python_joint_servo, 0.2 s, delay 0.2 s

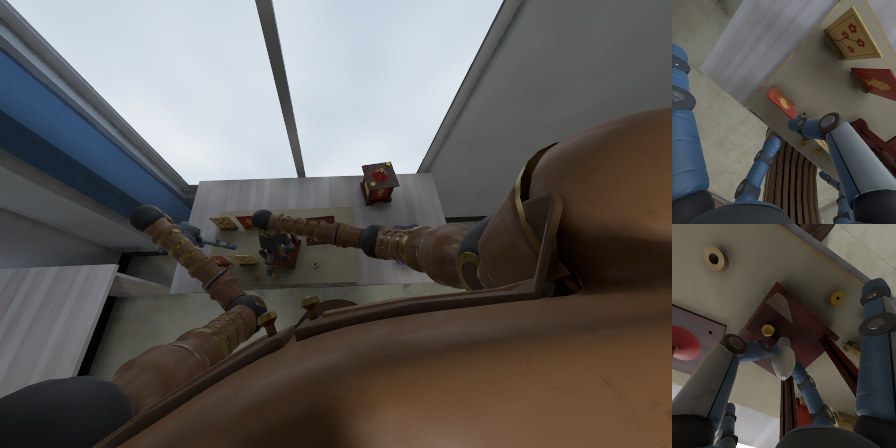R joints 8 25 -68 75 23 -84 0, 529 98 840, 0 0 -100, 57 82 0, 30, tips 0 -25 178, 133 0 168, 1 24 178, -134 0 167. L joints -33 16 61 99 -14 -106 131, 576 397 971, 0 0 -100, 95 -31 0, 24, tips 0 22 179, 145 0 158, 0 -21 179, -145 0 158. Torso joints 623. Camera 95 -20 1846, 41 -15 -90, -35 -94 0
right.servo_j([0.146, 0.428, -1.194, 1.303, 0.397, -1.473, 0.008])
right.gripper.move(0.030)
right.move_thumb(0.000, -0.025, 0.178)
right.move_index(0.133, 0.000, 0.168)
right.move_middle(0.001, 0.024, 0.178)
right.move_ring(-0.134, 0.000, 0.167)
left.servo_j([-0.576, 0.274, 1.061, 1.733, -0.249, -1.857, 2.288])
left.gripper.move(0.024)
left.move_thumb(0.000, 0.022, 0.179)
left.move_index(0.145, 0.000, 0.158)
left.move_middle(0.000, -0.021, 0.179)
left.move_ring(-0.145, 0.000, 0.158)
torso.move(0.623)

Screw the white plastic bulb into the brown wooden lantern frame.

right.servo_j([0.115, 0.402, -1.128, 1.301, 0.360, -1.485, 0.228])
right.gripper.move(0.015)
right.move_thumb(0.000, -0.018, 0.174)
right.move_index(0.122, 0.000, 0.175)
right.move_middle(0.000, 0.014, 0.173)
right.move_ring(-0.120, 0.000, 0.175)
left.servo_j([-0.576, 0.275, 1.061, 1.732, -0.249, -1.856, 2.288])
left.gripper.move(0.023)
left.move_index(0.146, 0.000, 0.158)
left.move_ring(-0.146, 0.000, 0.158)
